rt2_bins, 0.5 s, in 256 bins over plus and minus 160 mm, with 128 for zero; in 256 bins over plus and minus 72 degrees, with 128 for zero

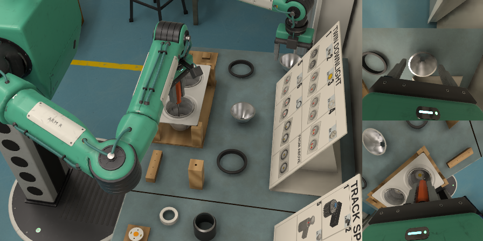R 490 -57 947, 1 -1 -100, -45 -89 0, 25. L 807 251 853, 0 0 -100, 98 -17 0, 87. Base. Camera 738 -957 1868, -18 65 -74, 98 19 -6

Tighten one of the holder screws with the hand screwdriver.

0 128 128 129 128 128 128 255 128 128 128 128 128 128 54 128 128 128
